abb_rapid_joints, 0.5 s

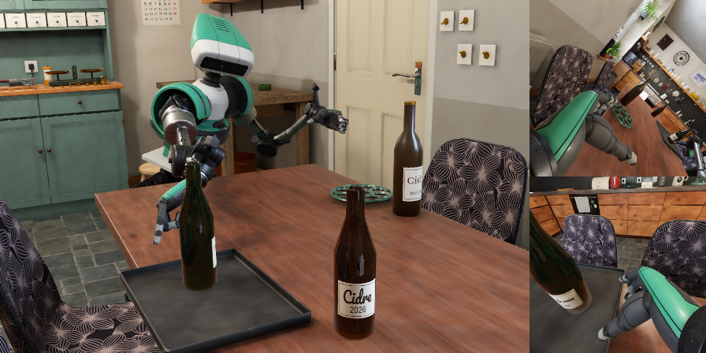R joints 68 48 27 48 -30 -74 98, 472 -864 822, 42 -45 -79, -74 -67 0, 70, tips 16 -12 123, 15 103 124, 6 43 74, -10 40 66, -21 39 59. L joints 36 37 -11 125 78 -43 60, 541 51 920, -3 -99 -13, -100 4 -3, 96, tips 15 12 123, 21 -106 124, 4 -106 125, -13 -107 122, -28 -104 102. Torso joints 90. Camera 1049 -1852 1238, -35 90 -25, 93 36 -3
T_ROB_R: MoveAbsJ [68.5,48.2,27.2,47.6,-29.7,-74.4,97.8], vmax, fine, tool0;
T_ROB_R: g_MoveTo 69.9;
T_ROB_R: Set_thumb [16.2,-11.5,123.2];
T_ROB_R: Set_index [15.3,103.5,124.5];
T_ROB_R: Set_middle [6.0,43.3,74.2];
T_ROB_R: Set_ring [-9.6,39.8,66.1];
T_ROB_R: Set_little [-21.4,39.3,59.1];
T_ROB_L: MoveAbsJ [35.6,37.4,-11.3,125.1,78.3,-42.9,59.8], vmax, fine, tool0;
T_ROB_L: g_MoveTo 96.0;
T_ROB_L: Set_thumb [15.1,12.0,123.1];
T_ROB_L: Set_index [21.1,-105.6,124.2];
T_ROB_L: Set_middle [4.0,-106.2,125.3];
T_ROB_L: Set_ring [-12.5,-106.9,121.5];
T_ROB_L: Set_little [-28.1,-104.4,102.2];
Set_torso [89.9];

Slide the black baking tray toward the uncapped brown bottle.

T_ROB_R: MoveAbsJ [85.4,46.4,16.2,34.1,-38.8,-81.5,106.8], vmax, fine, tool0;
T_ROB_R: g_MoveTo 71.1;
T_ROB_R: Set_thumb [15.2,-12.0,123.1];
T_ROB_R: Set_index [15.2,105.0,124.4];
T_ROB_R: Set_middle [6.0,43.3,74.3];
T_ROB_R: Set_ring [-9.6,39.9,66.3];
T_ROB_R: Set_little [-21.3,39.3,58.3];
T_ROB_L: MoveAbsJ [35.6,37.4,-11.3,125.2,78.3,-42.9,59.9], vmax, fine, tool0;
